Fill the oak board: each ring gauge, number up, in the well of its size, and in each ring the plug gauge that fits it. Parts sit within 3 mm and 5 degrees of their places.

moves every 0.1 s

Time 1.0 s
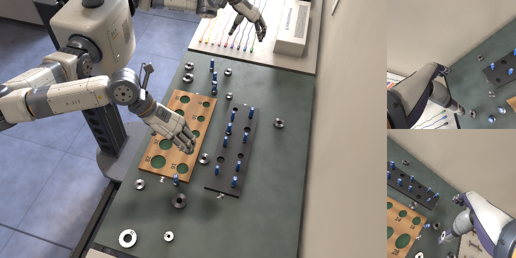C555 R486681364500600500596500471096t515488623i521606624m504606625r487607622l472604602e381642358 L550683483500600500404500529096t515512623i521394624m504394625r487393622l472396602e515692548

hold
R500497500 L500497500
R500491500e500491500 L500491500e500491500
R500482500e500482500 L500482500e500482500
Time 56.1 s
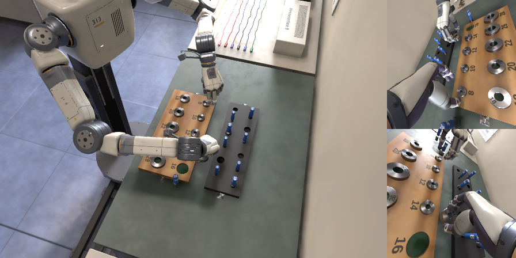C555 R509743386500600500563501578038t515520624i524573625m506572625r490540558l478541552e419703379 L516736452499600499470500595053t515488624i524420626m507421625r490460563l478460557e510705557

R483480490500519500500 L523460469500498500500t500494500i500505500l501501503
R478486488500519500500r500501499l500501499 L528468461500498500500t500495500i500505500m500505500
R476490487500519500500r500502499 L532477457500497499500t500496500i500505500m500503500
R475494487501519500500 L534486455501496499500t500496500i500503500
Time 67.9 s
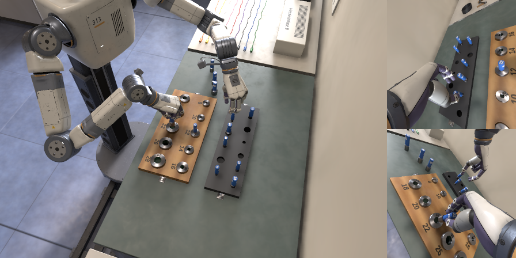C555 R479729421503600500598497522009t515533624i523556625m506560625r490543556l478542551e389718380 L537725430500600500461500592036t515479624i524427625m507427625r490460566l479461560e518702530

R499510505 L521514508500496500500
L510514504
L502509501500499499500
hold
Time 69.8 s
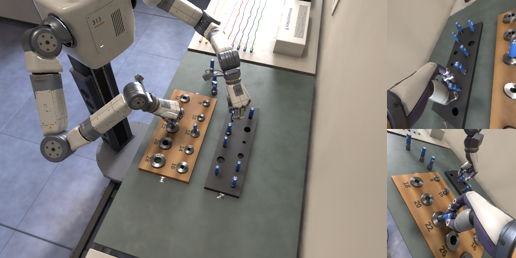C555 R478734420502600505598497522010t515533624i523556625m506560625r490543556l478542551e385719381 L541740432500600500459500591021t515471624i524436625m507434625r490460566l479461560e515707534

R499505508493500498500 Lt500496500i500505500m500504500
R499503506494500499500 Lt499496500i500505500m500504500
Lt499496500i500505500m500504500
Lt500496500i500506500m500505500
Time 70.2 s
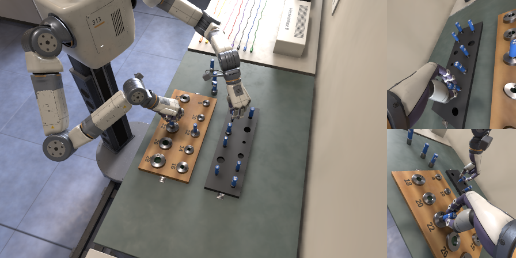C555 R478735422504600497598496522010t515533624i523556625m506560625r490543556l478542551e386721382 L541740432500600500459500591010t515466624i524442626m507440625r490460566l479461560e515707534

Lt500501500i499500500m500505500
Lt501497499i499502499m500501500
R500502500 Lt501490497i499504498m499502498r500500499l500500499
R500505500 Lt501487496i499506498r500500497l501500497
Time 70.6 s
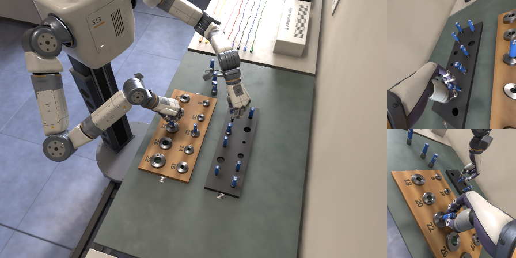C555 R478735422505600497598496522010t515533624i523556625m506560625r490543556l478542551e386721382 L541740432500600500459500591008t515466624i524443626m506442625r490460566l479461559e515707534

R500507500t499506498i500498499m500496498 Lm500503498
R500506499t500499500i500499500m500499500 Lt501490497m500504498r500500497l501499497
Rt500498500i500502500m500502500 Li499506498m500505498r500500497l500500497
R500501500t500496500i500505500m500504500
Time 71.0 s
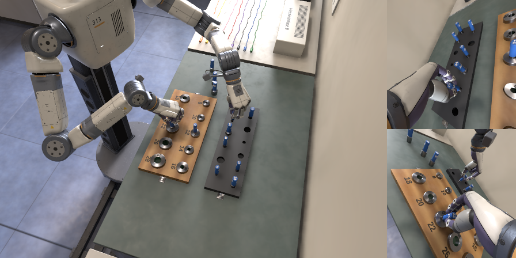C555 R478738422505600497598496522012t515531624i524557625m506561625r490543556l478542551e385721382 L541740432500600500459500591007t514464624i524444626m506441625r491460562l479460555e515707534

Rt500490500i500511500m500511500r500499502l500499501 L500496500r500500497l500500498
Rt500490500i500515500m500511500r500500504l501498505 L500488500
R499495500t500494500i500511500r500499504l500499504 L495477500500501500500r500499497l500499498
R499487500i500505500m500503500r500497504l501498504 L486468501500503500500
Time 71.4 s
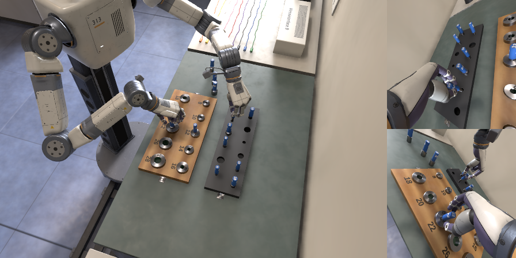C555 R478737422504600497598496522035t515522624i523571625m506572625r490542560l478540554e385721382 L540735432500600500459500591007t514464624i524444625m506442625r491460559l479460553e516705534

R503476497r500498504l500499504 L474468503500505500500
R509467490501502500500r500499505l501499504 L462474504499507500500r499499499l500499499
R517467481501504501500t500499500i500501500 L453484504499509500500t502490497i498506498r499499499
R526475470501506501500 L449493504499510500500t502488497i498507498m500506498l500499499
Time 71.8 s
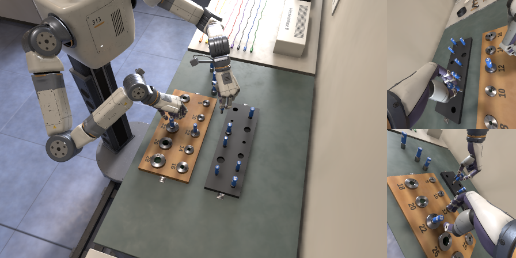C555 R481726418504600497598496519036t515522624i523572625m506572625r490540565l479539559e392717379 L526725433501600499468502595006t514464624i524444625m506442625r490458557l478459552e517704535

R531484462501507501500r500500501l500500501 L453501504499510500500t502487496r500499499
R534489458501508501500 L458509504499509501500i498508497m500506497
R535492457500509501500 L470514503500506501500r500499499
R535495458500509501500 L485517501
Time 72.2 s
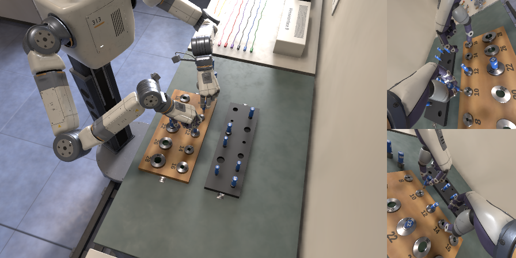C555 R495721402502600498600498508037t514521624i524573625m506572625r490540566l479539560e401711377 L509727435501600497479503598006t514464624i524445626m506442625r490458556l478458551e514708537

R535498458500508500500 L495513500500501500500
R536501458500509500500 L499507500
R535504458500509500500
R535506458500509500500
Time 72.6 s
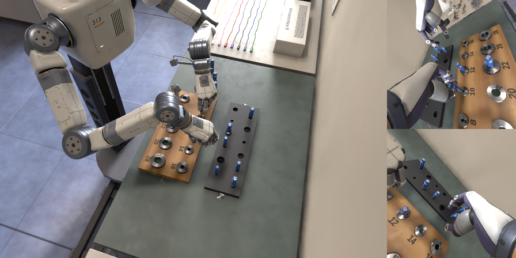C555 R508720387501600499600499498037t514521624i524573625m506573625r490540566l479539560e410706376 L508731435501600497480503598006t514464624i524445626m506442625r490457556l478458551e513709538

R533510461500508500500
R529515466500507500500
R521518474500505500500
R511518486 L500500500
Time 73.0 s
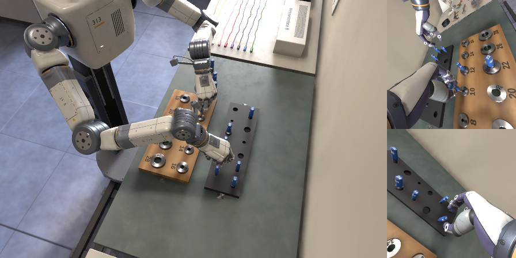C555 R521726371500600501599501487037t514521624i524573625m506573625r490540566l479539560e419702378 L508731435501600497480503598006t514464624i524445626m506442625r490457556l478458551e513709538

R503514495
hold
R500502500
hold
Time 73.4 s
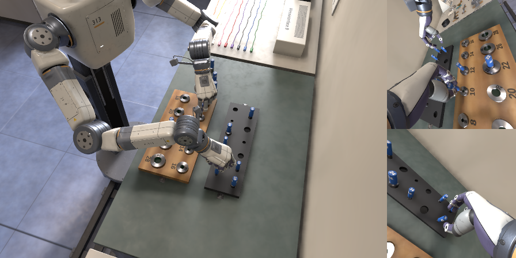C555 R522729370500600500599500486037t514521624i524573625m506573625r490540566l479539560e419703379 L508731435501600497480503598006t514464624i524445626m506442625r490457556l478458551e513709538

hold
R500510500 L499503500499500500500
R499519500t501504500i500496500m500496500 L498505500
R499523500 L498506500499500501500
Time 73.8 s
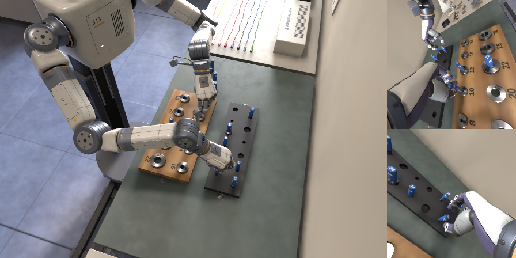C555 R522734370500600500599500486033t515523624i524571625m506571625r490540566l479539560e418704380 L507732435501600496480504598006t514464624i524445626m506442625r490457556l478458551e512710538

R500519500m500495500 L499506500
R500515500t500503500i500496500m500495500 L500507500
R500512500m500495500 L500508500
R500506500t500503500i500496500m500495500 L500505500
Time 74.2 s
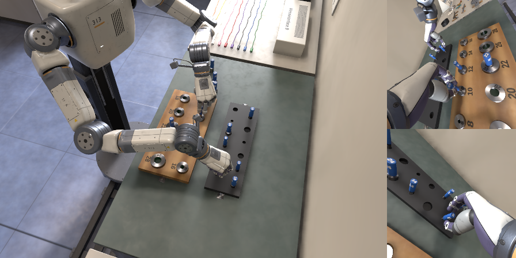C555 R522740370500600500599500486024t515526624i524567625m506564625r490540566l479539560e418707381 L507735435500600496480504598006t514464624i524445626m506442625r490457556l478458551e511711539

Ri500496500m500495500 L500502500
Rt500503500i500496500m500495500
Rt500503500i500496500m500495500
Rt500503500i500496500m500495500
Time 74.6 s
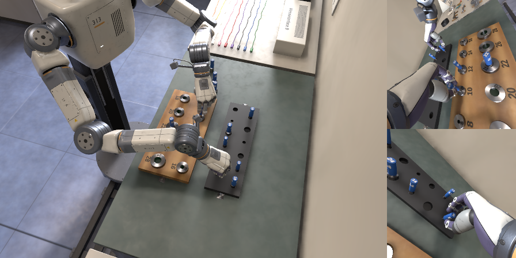C555 R522740370500600500599500486016t515529624i524562625m506558625r490540566l479539560e418707381 L507735435500600496480504598006t514464624i524445626m506442625r490457556l478458551e511711539

Rt500503500i500496500m500495500
Rt500503500i500496500m500495500
Rt500504500i500496500 L500501500
Rt499499500i500496500m500500499 L500504500
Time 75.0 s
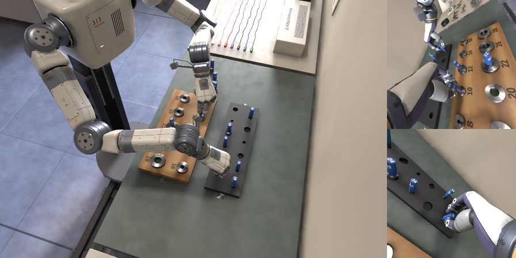C555 R522740370500600500599500486010t516531624i524557625m506555626r490540566l479539560e418707381 L507735435500600496480504598006t514464624i524445626m506442625r490457556l478458551e511711539

Ri500496500 L500507500t501491497i499505498m500504498
Ri500495500 L500507500t500498500i500501500m500501500
Ri500495500 L500505500t500502500i500498500m500499500
Rt501506499i500499499m500498499 Lt500503500i500496500m500496500
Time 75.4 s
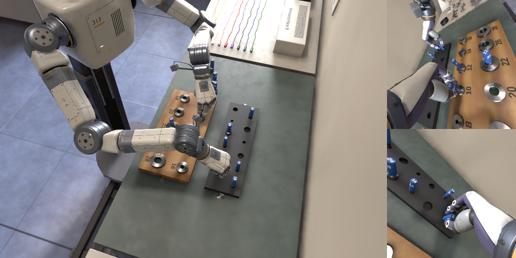C555 R522740370500600500599500486010t515529624i524552626m506555625r490540566l479539560e418707381 L507738435500600496480504598009t514466625i524443626m507441625r490457556l478458551e510712540

Rt501512497i499499498m500496498r500500498l500501498 L500501500t500506500i500491500m500493500r500500501l500500501
Rt501511498m500497499r500500497l501500497 Lt501513500i500485500m500486500r500500503l500500503e502497501
R500497500t501509498i499497499m500496499l501500497 L500497500t501510500i500489500m500491500r500501503l500501503
R500489500i499495499m500495498r500500497l501501497 L500487500t501506500r500502506l501502505
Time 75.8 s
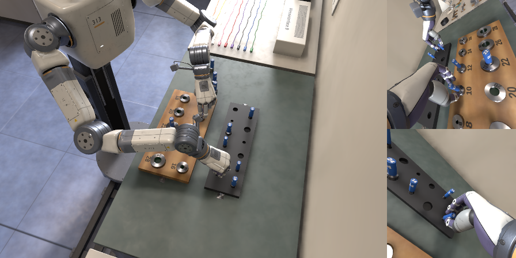C555 R522739370500600500599500486007t515533624i524554625m506556625r490540563l479539557e418707381 L507737435500600496480504598033t515477625i524429626m507429625r490458559l478459554e511711540

R500480504r500500497l501500498 L500478504t500501500r500501504
R498474518500498500500m499494497l500500498 L504470515500498500500r500500504l500500503
R497473533500495500500i499496498r500500497l500500498 L509468529501497500500t500503500i500497500m500497501r500500502l500500502
R496478545500492500500e501500501 L513475543501495500500r500500502l500500502
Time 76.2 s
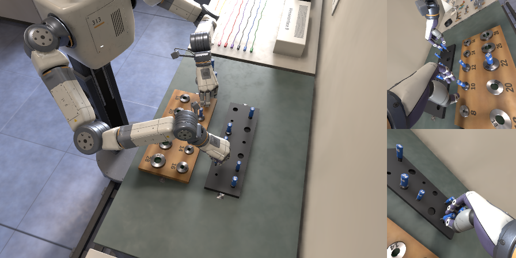C555 R521729378501600500600499490007t515533624i524554625m506555625r490540560l479540554e418705380 L510725442500600497477503597037t515479625i524427626m507427625r490459564l478460558e514706544

R496484552500491500500t500510497i499496498r500501497l500501498e502502503 L515484552501494500500m500498500r500500502
R495489555500490500500t500509498l500501498 L515491557501494500500r500500502
R495492554501490500500t500510497 L514494557501494500500r500501501
R495495554501491500500m500494497r499501499l500501499 L513496558501494501500r500501501l501501501
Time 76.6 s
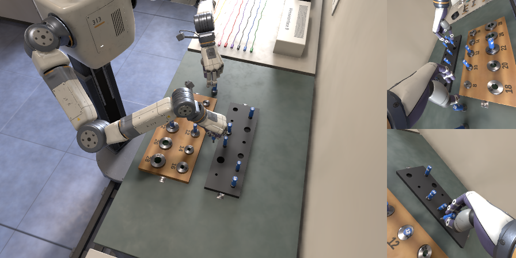C555 R519725400501600500600499504006t515533624i524554625m506555625r490541557l479541552e419707383 L515722465501600497468503595039t515481625i524426626m507426625r490460566l478460559e511695567

R495496555501491500500t500509498m500495498l500501499 L512498558501494501500
R495498553500491500500t500508498r500501499 L510500556501494500500
R495499552500491499500r500501499 L509502554501494500500
R495501550500491500500i499497499 L507504553501495500500e476396530
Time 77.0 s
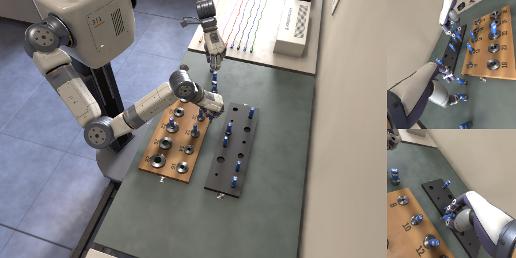C555 R517724422502600500599498516007t515533624i524554625m506555625r490542556l478542551e422710388 L519722488501600498461502592039t515481625i524426626m507426625r490460566l479461560e503666591

R495502551501491500500 L507507554502495501500e475397514
R495504553501491500500 L507510552501494501500e474419506
R495505553500490499500 L505514547501495500500
R495507551500491499500 L504516533500496500500
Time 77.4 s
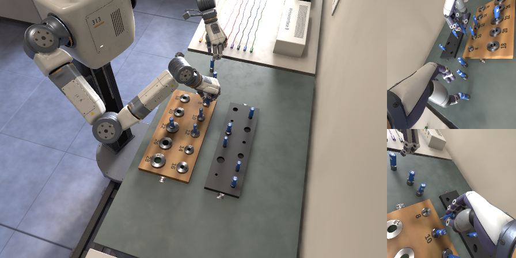C555 R515726441502600501596498528007t515533624i524554625m506555625r490542556l478542551e427713396 L521726506500600500455500589039t515481625i524426626m507426625r490460566l479461560e493632595

R496509544500493500500 L502518516
R498512529501495500500 L501513505
R500514514
R499511504
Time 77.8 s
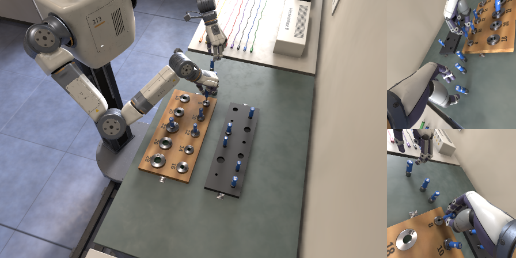C555 R514731454502600501594497535007t515533624i524554625m506555625r490542556l478542551e428716401 L522731511500600500453500588039t515481625i524426626m507426625r490460566l479461560e492633595

hold
hold
hold
hold
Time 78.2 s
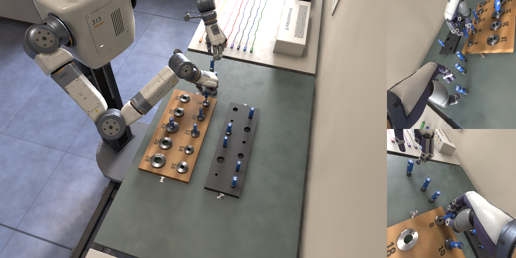C555 R514731454503600501594497535007t515533624i524554625m506555625r490542556l478542551e427716402 L522731511500600500453500588039t515481625i524426626m507426625r490460566l479461560e492633595

hold
R501502500497500501500 L500509499
R501504500496500502500 L500518499t500499500i500501500m500501500
R502505501 L501522500t500494499i499504499m500502499r500500499l500500499
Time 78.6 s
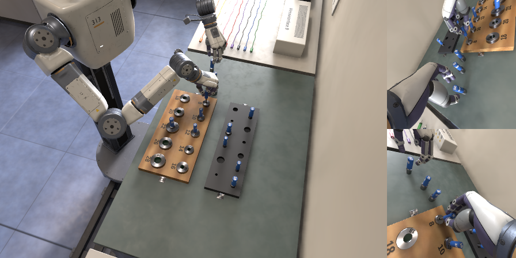C555 R514732454501600498594500535007t515533624i524554625m506555625r490542556l478542551e429716402 L522735510500600500453500588039t515480625i524426626m507427625r490460566l479461560e493637596

R501506501498499501500 L501520501t500495500i500506500m500504500r500500499l500499500
R500507501499499500500 L500515500t500495500i500505500m500504500r500499500
R499508500 L499510500t500497500i500504500m500504500r500500501
Rt499508498m500494497r500501500 L500505500t500496500i500506500m500504500
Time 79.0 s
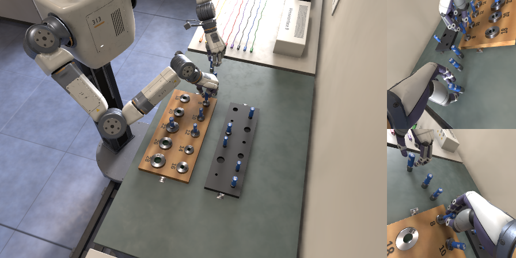C555 R514735454501600497593500536007t515533624i524554625m506555625r490542556l478542551e428716402 L522741511500600500453500588027t515474624i524433625m507431625r490460566l479460560e495643596

R500502500 Lt500496500m500504500
Lt500496500i500505500m500504500l500501500
Lt500496500i500506500m500504500
Lt500496500i500506500m500504500r500500499
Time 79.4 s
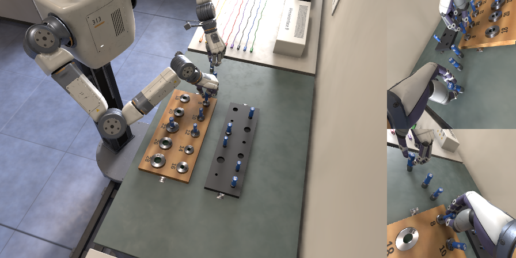C555 R514735454501600497593500536007t515532624i524554625m506555625r490543556l478542551e428716402 L522741511500600500453500588016t515469624i524440626m507436625r490460567l479461560e495643596

Lt500496500i500506500m500504500
R500500500 Lt500501500i500501499m500504500
R500503500 Lt500501500m500504500
R500506500t500507498i499498499m500495497 Li499500499m500504500
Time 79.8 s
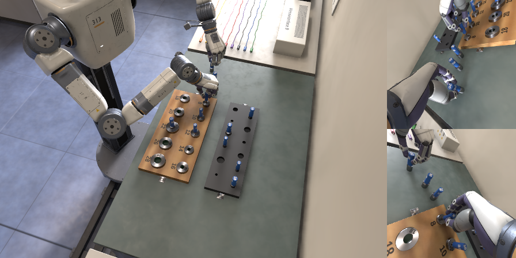C555 R514736454501600497593500536007t515532624i524554625m506555625r490543556l478542551e428716402 L522741511500600500453500588014t515470625i524441625m507441625r490460566l479461560e495643596

R500508500t500503499i500499500m500498499 Lm500505500
R500506500t500499500i500501500m500501500 Lt500497499m499500500
R500504500t500497500i500503500m500503500 Lt501492498i500502499m500501499r500500499l500499499
Rt500495500i500505500m500505500 Lt501489497i500503499m500502498r500500497l501500497
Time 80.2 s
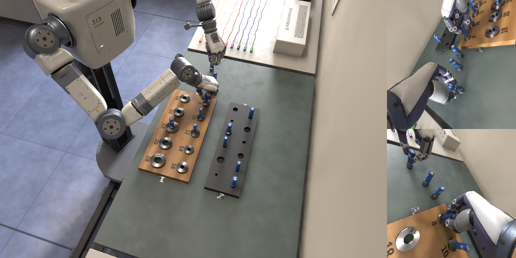C555 R514738454501600497593500536011t515530624i524556625m506557625r490543556l478542551e427717403 L522741511500600500453500588012t515468624i524441625m506442625r490460565l479461559e495643596

Rt500488500i501513500m500513500r500498503l500499503 Li499504499m500504498l501500497
R500499499t500492500i500514500m500513500r500497504 Lt500491498i499505499r500500497l501500497
R500492499t500496500r500497504l501498506 Lr500500497l501500497
R501482499t500501500r500499505 Lr500500497
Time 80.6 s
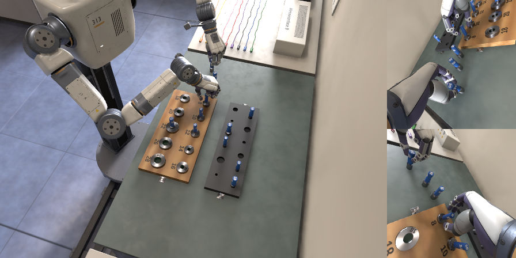C555 R514736454501600497593500536034t515522624i524570625m506571625r490540561l479540556e427717402 L522741511500600500453500588011t515467624i524441625m506442625r490460561l479461555e495643596

R508472498500501500500r500500504l500500503 Li499505498m500504498r500500497l500500498
R518467494500502500500t500498500i500503500m500503500r500501503l500500502 Lr500500497l500500498
R532471488501503500500t500497500i500504500m500503500r500500502l500500502e527473499
R544481483501504501500r500500502e530462492 Lr500499498l500499498
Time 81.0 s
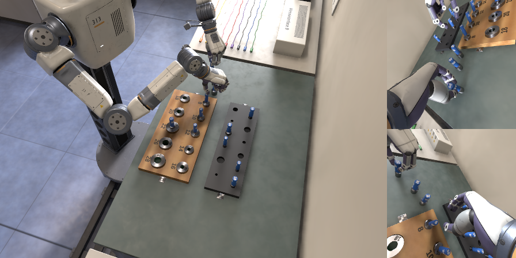C555 R523725451501600498594500533038t515520625i524574625m506574625r490540565l478540559e435710402 L522741511500600500453500588011t515468624i524441625m507442625r491460558l479461553e495643596

R551489480501505501500e530453489
R553494479501505500500e529450492
R553499479501506499500e527451499 Lt501491497r499499499l500499499
R553503479501506499500e527454509
